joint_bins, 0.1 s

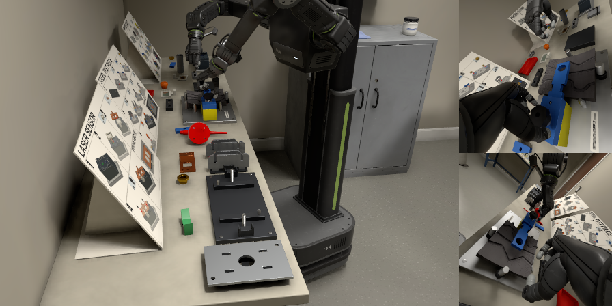R joints 115 85 -118 129 100 -51 -18, 398 -246 136, 0 -1 -100, 53 85 -1, 20, tips 13 17 90, 14 62 92, 5 37 62, -8 34 56, -18 33 50. L joints 129 9 -145 113 62 -4 68, 456 -21 104, -1 -1 -100, -49 87 0, 30, tips 13 -10 105, 13 -69 106, 5 -36 64, -9 -34 56, -18 -33 50. Torso joints 681. Base. Camera 1083 1339 644, -41 -78 -47, -89 47 0

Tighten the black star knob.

128 128 128 128 128 128 128 64 128 128 128 128 128 128 128 128 128 128 128 128 128 128 128 128 128 128 128 128 128 128 206 128 132 127 129 123 127 128 111 137 127 113 143 126 119 142 128 128 128 128
